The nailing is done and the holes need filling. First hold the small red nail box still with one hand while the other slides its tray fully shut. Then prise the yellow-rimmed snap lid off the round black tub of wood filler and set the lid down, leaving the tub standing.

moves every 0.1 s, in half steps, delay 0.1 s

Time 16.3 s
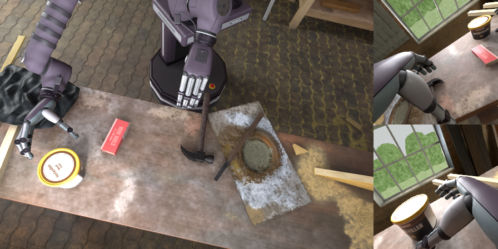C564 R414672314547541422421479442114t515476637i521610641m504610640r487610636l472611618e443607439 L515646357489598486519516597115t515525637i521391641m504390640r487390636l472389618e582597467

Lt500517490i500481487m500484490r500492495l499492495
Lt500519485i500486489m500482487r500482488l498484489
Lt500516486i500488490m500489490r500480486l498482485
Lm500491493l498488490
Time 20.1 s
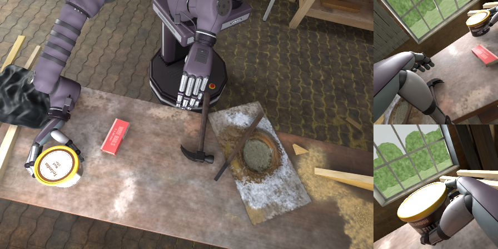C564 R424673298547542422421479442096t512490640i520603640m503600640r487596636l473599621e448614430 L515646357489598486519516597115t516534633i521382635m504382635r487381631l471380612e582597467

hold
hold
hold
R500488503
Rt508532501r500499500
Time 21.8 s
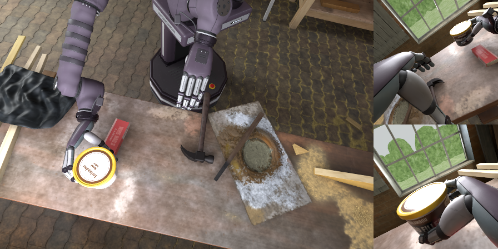C564 R454670297556542428429479433096t515490640i520603640m503600641r487595636l473599621e452606430 L515646357489598486519516597115t516534633i521382635m504382635r487381631l471380612e582597467

R599492565500484500500
R595496573500486500500
R590498579500486500500
R587500584498484499500
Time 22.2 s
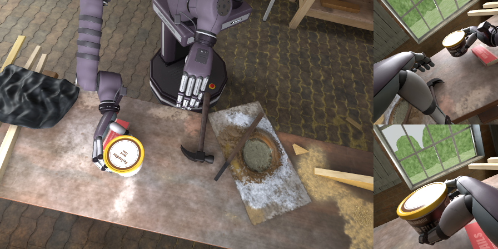C564 R473670308562542433435479427096t515490640i520603640m503600641r487595636l473599621e455597434 L515646357489598486519516597115t516534633i521382635m504382635r487381631l471380612e582597467

R584500587498484499500
R582502588498484499500
R580502589500484500500e507476520
R582504588500484500500
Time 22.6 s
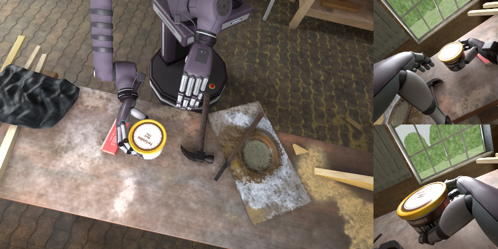C564 R488671323567542439441479422096t515490640i520603640m503600641r487595636l473599621e458590438 L515646357489598486519516597115t516534633i521382635m504382635r487381631l471380612e582597467

R577506584500486500500
R574508577500486497500
R564510564500488497500 L500498500
R556512553498490499500 L496498495500502500500
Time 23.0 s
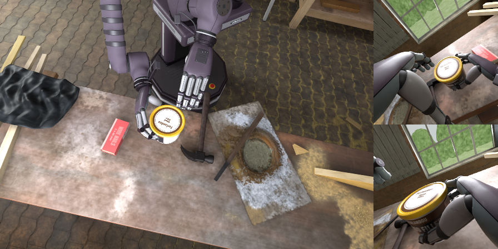C564 R502673338572542444448479417096t515490640i520603640m503600641r487595636l473599621e460585441 L515646357489598486519516597115t516534633i521382635m504382635r487381631l471380612e582597467

R541514539500492500500 L493502487
R530514530500494500500 L492510481
R518514519 L493520477498504499500
R510514513 L491530476
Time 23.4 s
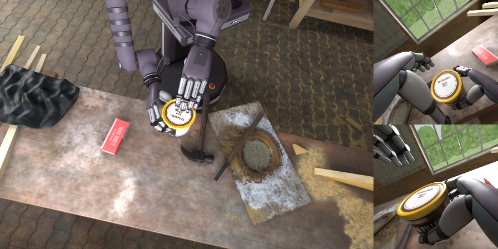C564 R511676345575542448452479415096t515490640i520603640m503600641r487595636l473599621e460586440 L514647354489598487520515597115t516534633i521382635m504382635r487381631l471380612e579600465

R505512506498498499500 L493536477
R502508504 L492540481500502500500
R500504503 L495536486
L498530493
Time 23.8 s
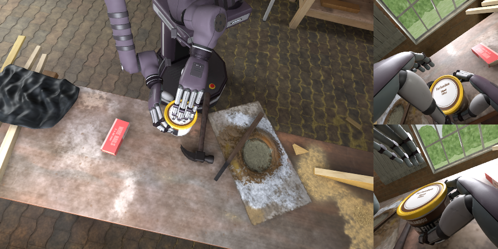C564 R512680347575541449453479414096t515490640i520603640m503600641r487595636l473599621e459588438 L513653350489599487522515596115t516534633i521382635m504382635r487381631l471380612e575607462

R499498504500500500500 L500516500
L500506503
Rt504532501i501479501r499500500
hold
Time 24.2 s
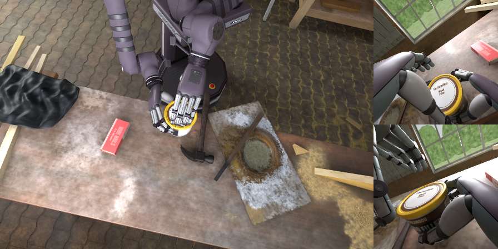C564 R512680347576541449453479414096t516490640i520603640m503600641r487595636l473599621e459589438 L512658348489599487522515596115t516534633i521382635m504382635r487381631l471380612e574610461

R500494503
Rt503532501m500491500r501499500
hold
hold
L501496506
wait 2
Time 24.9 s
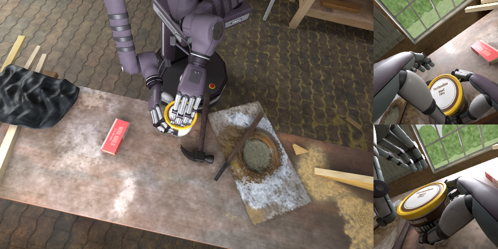C564 R512680347576541449453480414096t515490640i521603640m503600641r487595636l473599621e459589438 L512658348489598487522515596115t516534633i521382635m504382635r487381631l471380612e574610461

L502498504
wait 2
R500496503 L501508498t500498500i500501500m500501500r500502501l500502501
R500498503e493510500 L502520494t500493503i500504501m500502500
Rt503531501m501491500 L502532494t500498500i500501500m500501500l500501501
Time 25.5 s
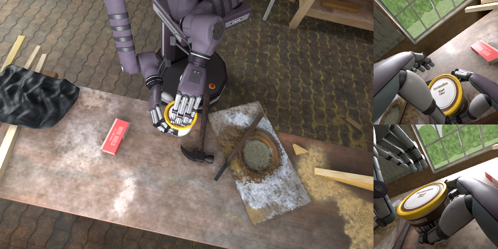C564 R512680347576541449453480414096t515490640i521604640m503600641r487595636l473599621e459589438 L512658348489598487522515596115t516534633i521382635m504382635r488381631l471381612e574610461

R500500503 L503534500t500494503i500503501m500502501
L503534502t500490504i500505502m500503501
L502532504t500487505i500507502m500504501
L500530503t500489503i500506502m500504501
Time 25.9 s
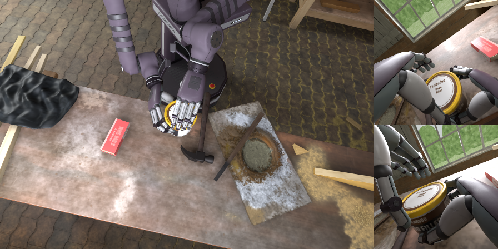C564 R512681347576541449453479414096t516490640i521604640m504600641r487595636l473599621e458590438 L512664347489599487522515596115t515526636i521386636m504384636r488383632l471382613e574613460

L500524503t500511495i500494499m500497500
Rt501530501i500480501 L500516503m500496500e505514496
R500498503 L502514504t500507498i500494498m500503503r500505503l501506504
L502506504t499493504i500498499m500511504r500511504l501510506
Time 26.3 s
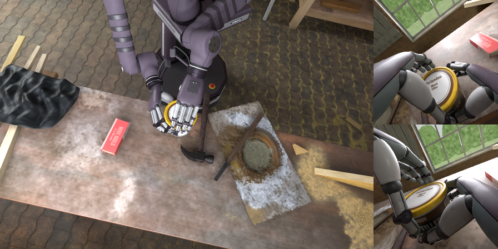C564 R512681347576541449453479414096t517490640i521604640m504600641r487595636l473599621e458590438 L512669347489598487522515596115t516528635i521384637m504384636r488383632l471382613e574614460

L499502504m500512504r500511504l501510506
Lt500491504m500499500r500510502l501510504
Lt500496501m500498499r500496499l500507502
Lt500493502i500505501m500504500r500499501l500496498
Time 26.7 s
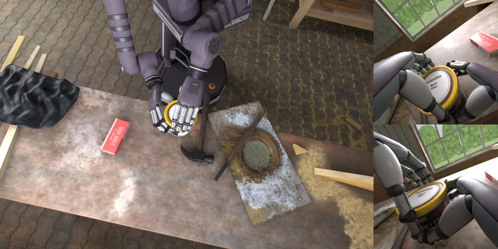C564 R512681347576541449453479414096t517490640i522604640m504600641r487595636l473599621e458590438 L512670347489598486522516596115t515523638i521383636m504388640r487391635l472393620e575615459

Lt501482505i499512503m500509501r501501501
Lt501473505i499516503m500512501r501504501
Lm500512502r500505501
L500500503t500472505i500516504m501517502l500503502
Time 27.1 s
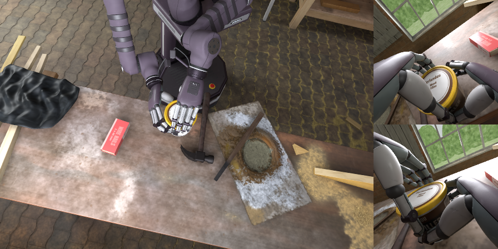C564 R512681347576541449453479414096t517490640i522604640m504600641r487595636l473599621e458590438 L512670347489598487522516596113t515515640i521388637m503387639r487389635l472389618e575615459

Rt500530501 Lm501518502r501506501
hold
Lm501517501
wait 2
L500498503500502500500
L500496503497502500500
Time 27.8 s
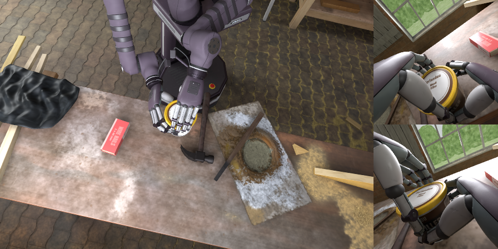C564 R512681347576541449453479414096t516490640i522604640m504600641r487595636l473599621e458590438 L512670347489598486522516596114t515517640i522389639m504388640r487390636l472394621e575615460

L500494503
Rt499529501 L499490504496500502500
L499488504496500502500t498472505i498515503m501516501
L500484503
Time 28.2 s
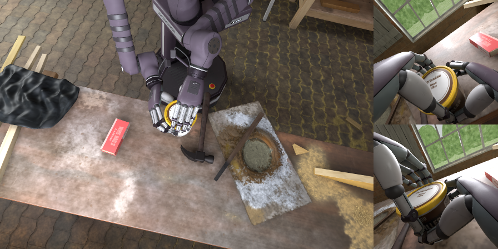C564 R512681347576541449453479414096t516490640i522604640m504600641r487595636l473599621e458590438 L512670347488598485523517596114t515517640i522389639m504388640r487390636l472394621e576614460

L502486504497500500500
L503490502497500500500
L502488504
L500488503
